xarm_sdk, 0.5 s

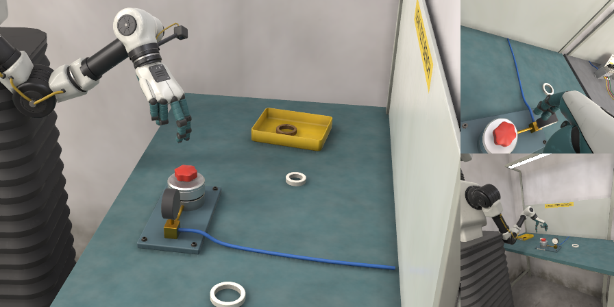R 506 -261 1045, 0 -1 -100, 62 -78 1, 78, tips 15 0 125, 24 93 125, 6 93 125, -10 40 66, -21 39 59. Base. Camera 698 -1535 1679, -5 88 -48, 100 5 0
arm.set_servo_cartesian([506.5, -261.2, 1045.0, 179.6, 0.2, 38.3])
arm.set_gripper_position(695)
arm.move_thumb(14.8, -0.2, 124.6)
arm.move_index(23.9, 93.2, 125.5)
arm.move_middle(6.4, 93.4, 125.3)
arm.move_ring(-9.9, 40.3, 65.6)
arm.move_little(-21.4, 39.1, 59.3)
base.move(0.0, 0.0, 0.0)

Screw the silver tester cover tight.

finish()
